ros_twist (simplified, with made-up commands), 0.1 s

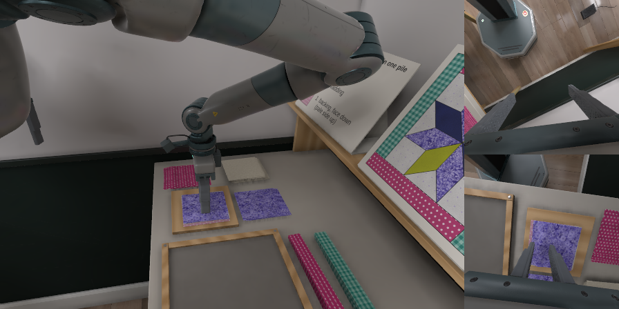R 414 -269 54, -1 0 -100, 95 33 -1, 35. L 443 276 193, 0 0 -100, 0 100 0, 128. Base. Camera -222 -438 598, 85 13 -51, 15 -99 1

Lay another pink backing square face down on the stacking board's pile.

right_twist: {linear: {x: 0.060, y: 0.038, z: 0.000}, angular: {x: -0.03, y: -0.04, z: 0.00}}
right_gripper: {position: 0.035}
left_twist: {linear: {x: 0.000, y: 0.000, z: 0.000}, angular: {x: 0.00, y: 0.00, z: 0.00}}
left_gripper: {position: 0.128}
cmd_vel: {linear: {x: 0.000, y: 0.000}, angular: {z: 0.00}}
